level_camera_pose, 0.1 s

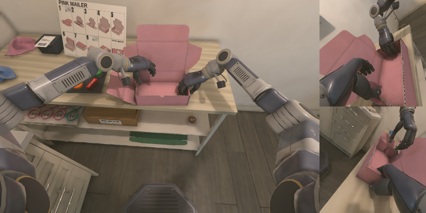R 146 573 471, -3 100 0, -100 -4 6, 8, tips 15 49 122, 21 72 125, 4 74 124, -12 74 121, -27 75 109. L -63 480 493, 14 96 23, -82 24 -52, 53, tips 15 -12 125, 21 -81 125, 4 -81 126, -12 -81 121, -28 -83 110. Base. Head 0 55. Camera 595, 0 82 57, 100 0 0
R537643368497600500400496506008t500500500i500500500m500500500r500500500l500500500 L484620373514596523418524448053t500500500i500500500m500500500r500500500l500500500 B500500500 E500500

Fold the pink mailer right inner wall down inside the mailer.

R537644368497600500400497506000t502518491i499485496m500493498r501496499l500498500 L484619376518595526411527463054i500499500
